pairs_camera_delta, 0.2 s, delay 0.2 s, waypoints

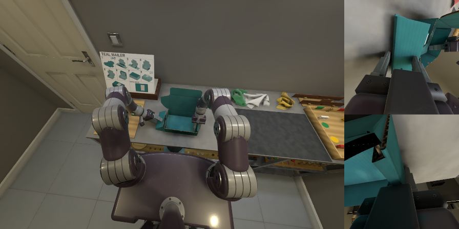R 186 113 916, -6 83 56, 99 13 -8, 21. L -110 49 928, 70 41 58, 70 -24 -67, 61. Base. Head 6 58. Camera 858, 0 -53 -85

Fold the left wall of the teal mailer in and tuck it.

R: position x=+0 y=+5 z=+4 rotation rx=-2.9 ry=-0.8 rz=-1.0 grip=-1 | L: position x=+20 y=+1 z=-36 rotation rx=+1.1 ry=-1.1 rz=+1.1 grip=+4 | base forward=+0 left=+0 turn_left=+0.0
